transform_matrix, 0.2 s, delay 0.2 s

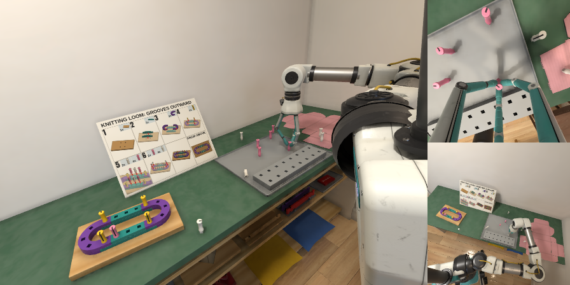R 290 -544 843, 0 0 -100, -99 -17 0, 7, tips 0 -10 199, 9 6 199, -9 5 199. Base. Camera 159 288 1271, 48 -76 -44, -87 -49 -11
matrix: 0.170 -0.985 -0.003 0.290 -0.985 -0.170 -0.004 -0.544 0.004 0.004 -1.000 0.843; gripper: 0.007; thumb: 0.000 -0.010 0.199; index: 0.009 0.006 0.199; middle: -0.009 0.005 0.199
base: 0.000 0.000 0.000

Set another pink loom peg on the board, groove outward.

matrix: 0.157 -0.988 -0.004 0.304 -0.988 -0.157 -0.003 -0.522 0.002 0.004 -1.000 0.880; gripper: 0.000; thumb: 0.000 -0.002 0.196; index: -0.001 0.000 0.195; middle: 0.002 -0.001 0.194
